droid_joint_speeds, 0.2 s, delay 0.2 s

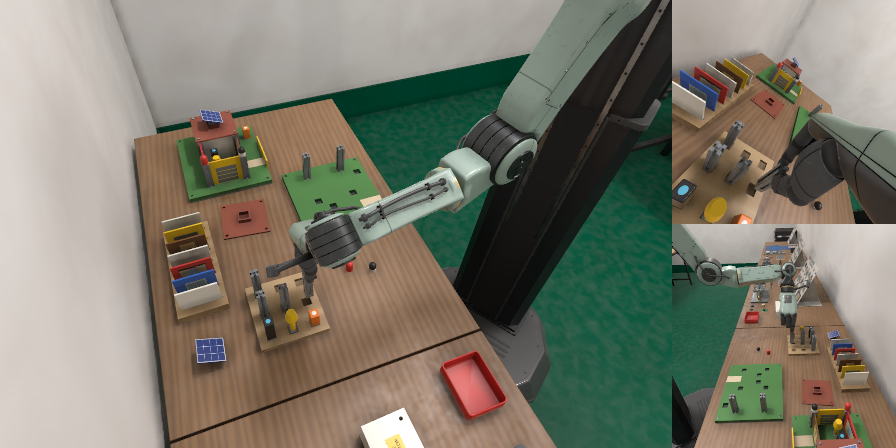R joints 19 22 70 -35 -100 102, 528 -281 918, 1 1 -100, -57 -82 -1, 3, tips 19 40 148, 21 71 150, 8 53 82, -13 48 73. Torso joints 828. Base. Camera 914 95 1675, -52 -41 -75, -63 78 1

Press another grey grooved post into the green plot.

[0.33, -0.43, 0.61, -0.06, 0.05, -0.39, 1.00, 0.000, 0.000, 0.000, 0.000, 0.000, 0.000, 0.000, 0.000, -0.007, 0.000, 0.004, -0.012, 0.000, 0.000, 0.000, 0.00]
